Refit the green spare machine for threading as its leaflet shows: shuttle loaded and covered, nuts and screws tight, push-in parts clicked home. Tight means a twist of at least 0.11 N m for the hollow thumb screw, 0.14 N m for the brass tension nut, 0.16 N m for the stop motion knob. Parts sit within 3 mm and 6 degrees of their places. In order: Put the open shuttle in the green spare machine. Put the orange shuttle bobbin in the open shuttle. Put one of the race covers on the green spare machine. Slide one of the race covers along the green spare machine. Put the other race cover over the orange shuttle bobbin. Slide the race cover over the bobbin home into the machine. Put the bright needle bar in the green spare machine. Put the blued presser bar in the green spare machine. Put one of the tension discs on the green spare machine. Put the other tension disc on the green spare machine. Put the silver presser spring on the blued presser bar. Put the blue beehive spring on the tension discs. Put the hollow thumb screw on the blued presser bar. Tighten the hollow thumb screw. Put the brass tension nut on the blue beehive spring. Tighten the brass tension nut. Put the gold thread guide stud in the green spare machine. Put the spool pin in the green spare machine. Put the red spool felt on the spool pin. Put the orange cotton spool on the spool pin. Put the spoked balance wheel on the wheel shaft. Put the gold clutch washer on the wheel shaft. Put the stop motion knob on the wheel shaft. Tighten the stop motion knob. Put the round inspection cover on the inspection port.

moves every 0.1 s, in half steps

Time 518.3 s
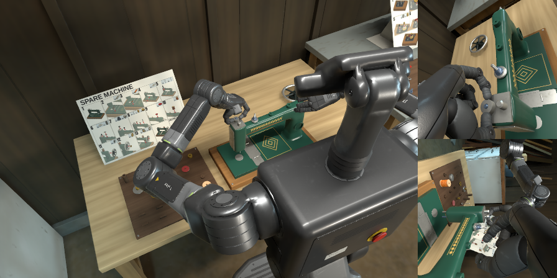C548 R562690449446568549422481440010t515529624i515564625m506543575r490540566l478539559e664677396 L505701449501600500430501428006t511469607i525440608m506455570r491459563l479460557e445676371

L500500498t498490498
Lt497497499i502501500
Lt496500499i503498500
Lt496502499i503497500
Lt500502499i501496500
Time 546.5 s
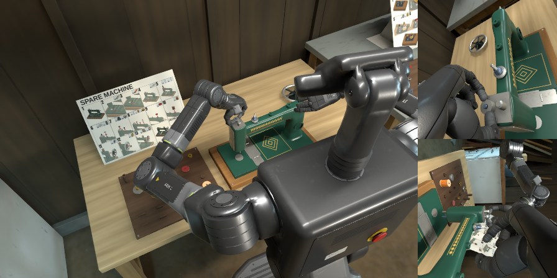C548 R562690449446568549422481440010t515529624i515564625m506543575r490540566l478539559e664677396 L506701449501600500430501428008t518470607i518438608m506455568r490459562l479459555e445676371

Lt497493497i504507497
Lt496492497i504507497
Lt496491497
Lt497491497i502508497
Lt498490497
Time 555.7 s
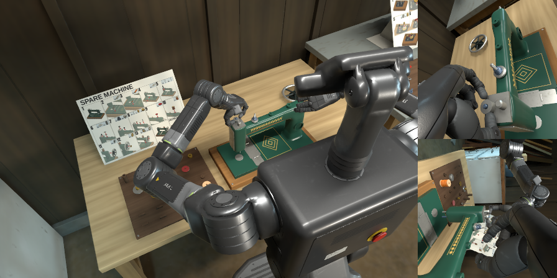C548 R562690449446568549422481440010t515529624i515564625m506543575r490540566l478539559e664677396 L506701449501600500430501428013t518473607i519434608m506455569r490459563l478459556e445676371

Lt501493498i501509498
Lt498493498i501509498
hold
Li502506498
Lt497493498
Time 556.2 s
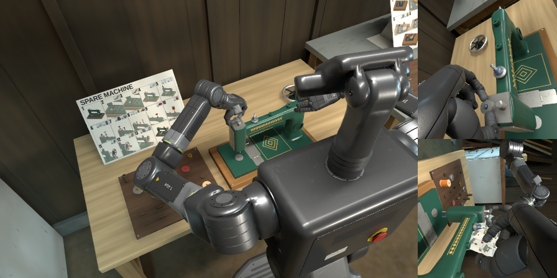C548 R562690449446568549422481440010t515529624i515564625m506543575r490540566l478539559e664677396 L506701449501600500430501428008t518470607i518438608m506455569r490459563l478459556e445676371

Lt496492497i504506497
Lt496492497i504507497
Lt496491497i504507497
Li502508497
Lt498491498
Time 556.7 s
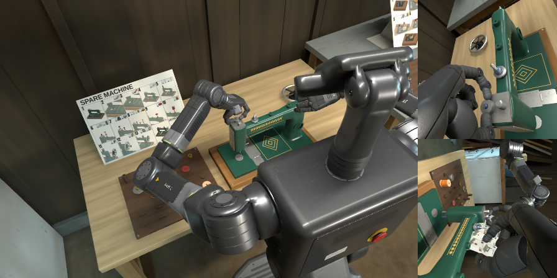C548 R562690449446568549422481440010t515529624i515564625m506543575r490540566l478539559e664677396 L505701449501600500430501428006t512469607i525440608m506455569r490459563l478459556e445676371

Lt497498500i502502500
Lt497500500i503499500
Lt497502500i504497500
Lt499502500i501496500
Lt504503500i496495500
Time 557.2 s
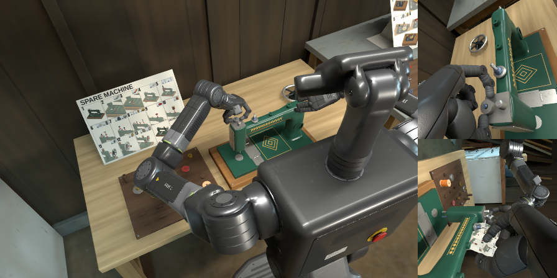C548 R562690449446568549422481440010t515529624i515564625m506543575r490540566l478539559e664677396 L506701449501600500430501428007t506469607i530439608m506455569r490459563l478459556e445676371

Lt510503500i491495500
Lt512502500i489496500
Lt509500499i492500499
Lt504497499i496504499
Lt501494498i500508498
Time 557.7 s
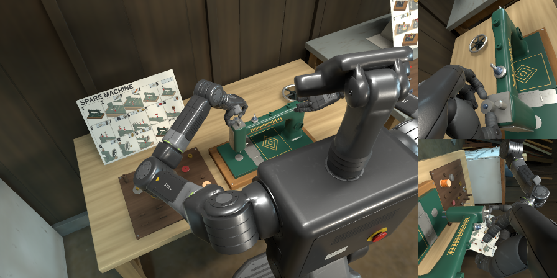C548 R562690449446568549422481440010t515529624i515564625m506543575r490540566l478539559e664677396 L506701449501600500430501428012t519472607i517435608m506455569r490459563l478459556e445676371

Lt500492498i501509498
Lt498493498
Li502506498
Lt497493498
Lt497493498i503507498
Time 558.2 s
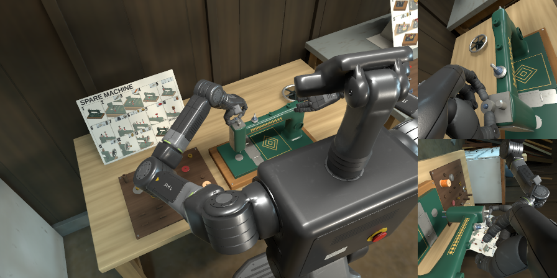C548 R562690449446568549422481440010t515529624i515564625m506543575r490540566l478539559e664677396 L505701449501600500430501428008t517470607i519438608m506455569r490459563l478459556e445676371

Lt497492497i504507497
Lt497492497i504508497
Lt497491497i503508497
Lt498491497
Li500507498
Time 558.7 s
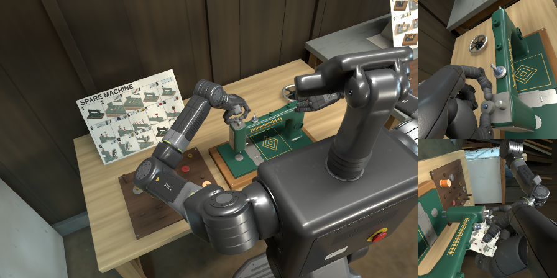C548 R562690449446568549422481440010t515529624i515564625m506543575r490540566l478539559e664677396 L506701449501600500430501428005t509468607i526441608m506455569r490459563l478459556e445676371

Lt497499500i502500500
Lt497501500i504497500
Lt498502500i503496500
Lt502503499i499495500
Lt507503499i493495500
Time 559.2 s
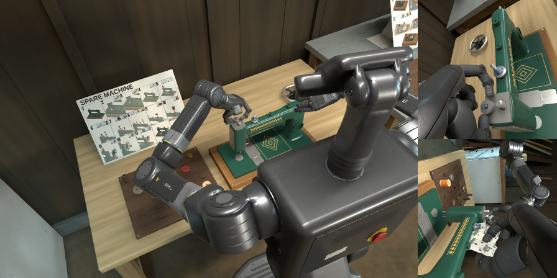C548 R562691449446568549422481440010t515529624i515564625m506543575r490540566l478539559e664677396 L506701449501600500430501428009t508470607i529437608m506455569r490459563l478459556e445676371

Lt511503500i489496500
Lt510501500i490498500
Lt507499500i495502500
Lt503495499i499507499
Lt501492498i501509498
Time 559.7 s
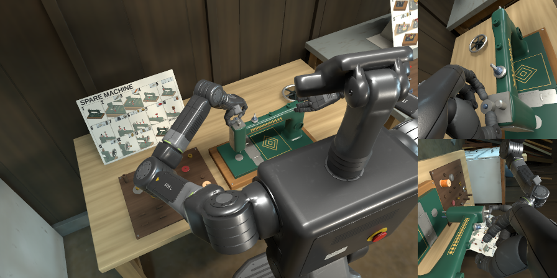C548 R562690449446568549422481440010t515529624i515564625m506543575r490540566l478539559e664677396 L506701449501600500430501428009t519471606i518437608m506455569r490459563l478459556e445676371

Lt498493498i501508497
Li501506498
Lt497493498i502506498
Lt497493498i503506498
Lt496493497i503507497
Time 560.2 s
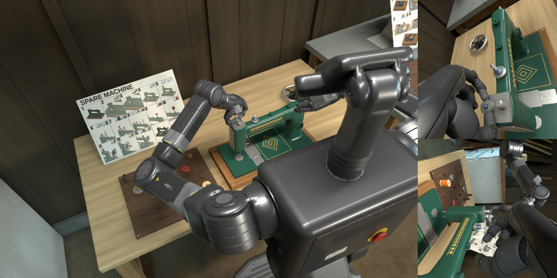C548 R562690449446568549422481440010t515529624i515564625m506543575r490540566l478539559e664677396 L506701449501600500430501428008t517470607i520438608m506455569r490459563l478459556e445676371

Lt496492497i503507497
Lt496492497i503508497
Lt497491498
Li501508497
Lt497498500i502501500
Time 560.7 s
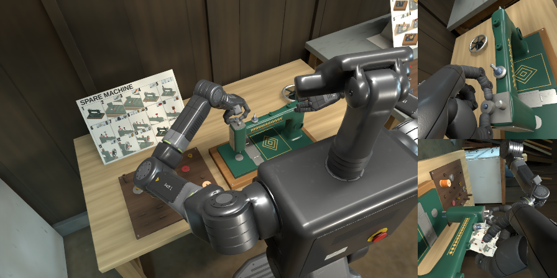C548 R562690449446568549422481440010t515529624i515564625m506543575r490540566l478539559e664677396 L506701449501600500430501428005t509468607i526441608m506455569r490459563l478459556e445676371

Lt497501500i504498500
Lt497502500i504496500
Lt500502499i500495499
Lt506503499i495495499
Lt511503500i490496500
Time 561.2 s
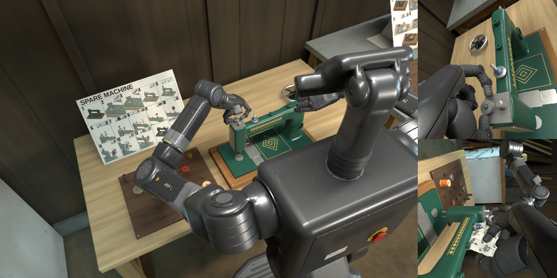C548 R562691449446568549422481440010t515529624i515564625m506543575r490540566l478539559e664677396 L506701449501600500430501428011t510471606i526435608m506455569r490459563l478459556e445676371

Lt511502500i489497500
Lt508500500i493501500
Lt503496499i497505499
Lt501493498i501509498
Lt500492498i501509498
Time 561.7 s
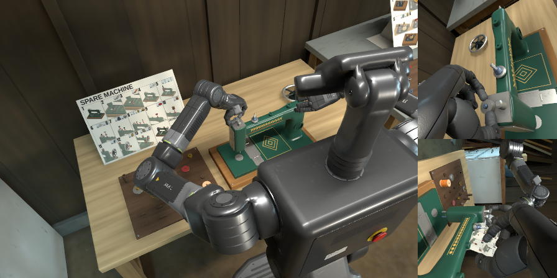C548 R562690449446568549422481440010t515529624i515564625m506543575r490540566l478539559e664677396 L506701449501600500430501428009t519470607i518438608m506455569r490459563l478459556e445676371

Lt499493498
Lt498493498i502506498
Lt497493498
Lt496493497i503507497
Lt496492497i503507497
Lt496492497i504508497
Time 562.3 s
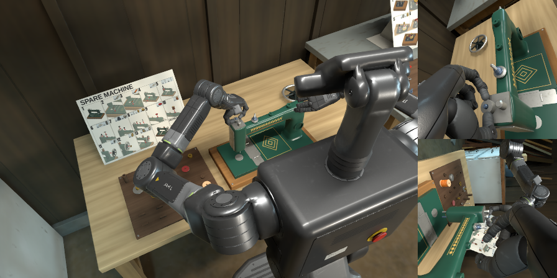C548 R562690449446568549422481440010t515529624i515564625m506543575r490540566l478539559e664677396 L506701449501600500430501428007t513470607i522438608m506455569r490459563l478459556e445676371

Lt497491497i503508497
Lt498491498
Li500507498
Lt497500500i503499500
Lt497502500i504497500
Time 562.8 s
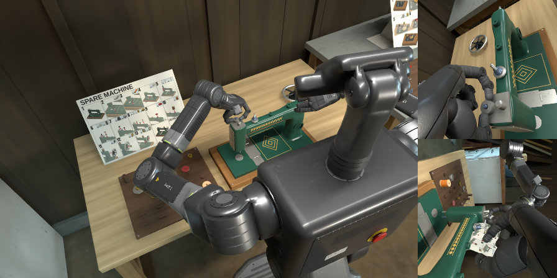C548 R562690449446568549422481440010t515529624i515564625m506543575r490540566l478539559e664677396 L506701449501600500430501428005t508468607i528441608m506455569r490459563l478459556e445676371

Lt498502500i502495500
Lt503503500i498495500
Lt509503500i492495500
Lt512503500i489497500
Li491499500
